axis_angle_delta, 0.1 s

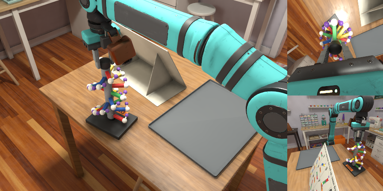R 786 204 1041, 0 0 -100, 0 -100 0, 39. Camera 107 462 1524, 64 -39 -66, -52 -86 0

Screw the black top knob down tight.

position: 0.0 0.1 0.1; rotation: -0.29 0.52 0.80 0.1; gripper: 3.5
